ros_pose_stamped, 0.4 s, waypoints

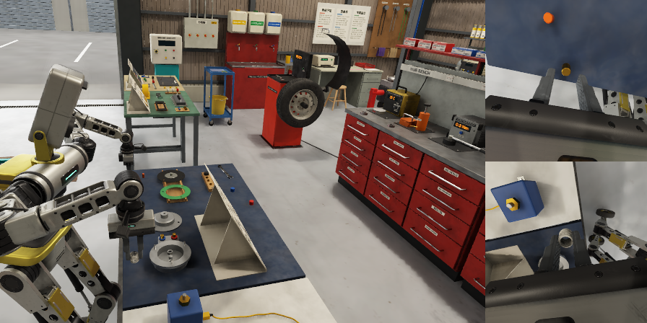R 454 -343 262, 0 0 -100, -94 -35 0, 20. L 123 520 51, 0 0 -100, 35 -94 0, 36. Base. Camera 741 -1073 886, -2 91 -41, 100 5 6
right_pose: {position: {x: 0.4542, y: -0.3434, z: 0.2624}, orientation: {x: 0.820, y: -0.572, z: 0.000, w: 0.001}}
right_gripper: {position: 0.0205}
left_pose: {position: {x: 0.1233, y: 0.5197, z: 0.0514}, orientation: {x: 0.984, y: 0.177, z: -0.001, w: 0.001}}
left_gripper: {position: 0.0360}
base: {forward: 0.0000, left: 0.0000, turn_left: 0.000}

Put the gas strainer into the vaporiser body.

right_pose: {position: {x: 0.4540, y: -0.3434, z: 0.2630}, orientation: {x: 0.821, y: -0.571, z: 0.000, w: 0.001}}
right_gripper: {position: 0.0180}
left_pose: {position: {x: 0.1234, y: 0.5187, z: 0.0482}, orientation: {x: 0.984, y: 0.178, z: -0.001, w: 0.002}}
left_gripper: {position: 0.0333}
base: {forward: -0.0002, left: 0.0001, turn_left: 0.000}
